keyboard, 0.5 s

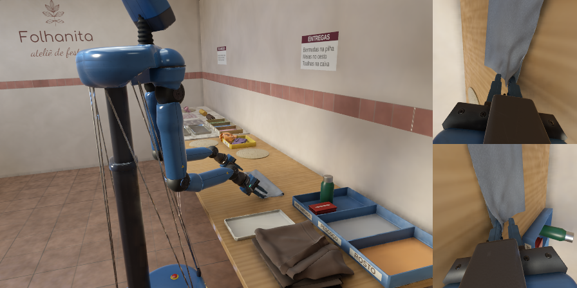R 216 694 1454, 73 64 22, 62 -77 19, 18. L 119 694 1795, 73 65 22, -62 76 -19, 18. Base. Camera 720, -1 28 96, 100 4 0

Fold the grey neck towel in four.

R> a4 r2 s2 L> a3 r1 s1
